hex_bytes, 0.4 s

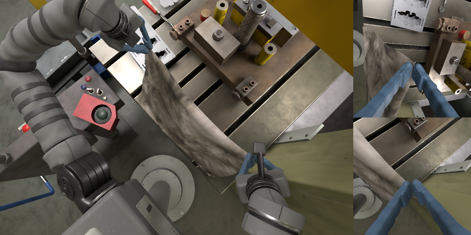R 215 582 -6, 24 89 40, 92 -34 20, 1. L -94 581 334, 29 94 18, 69 -34 64, 1. Camera 947, 0 98 19, 100 0 0

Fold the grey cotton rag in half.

86F8B8B0C58D5F87CBF8A829952AD27BA87D814FCD
